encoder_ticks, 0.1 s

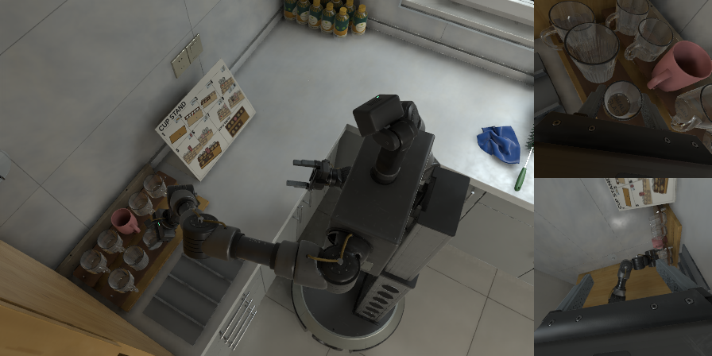R joints -27 19 -45 137 22 1 -93, 342 -84 195, 90 39 20, 12 21 -97, 110. L joints 89 13 -125 61 -63 -30 7, 732 318 89, 51 49 -71, 69 -73 0, 60. Torso joints 762. Base. Camera 59 589 1468, 25 -42 -87, -90 -43 -5
1742,2266,1541,3601,2301,2054,990,110,3056,2193,631,2740,1329,1707,2126,60,762,0,0,2048

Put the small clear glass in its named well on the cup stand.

1742,2266,1541,3601,2301,2054,989,110,3053,2194,631,2744,1329,1702,2131,50,762,0,0,2048
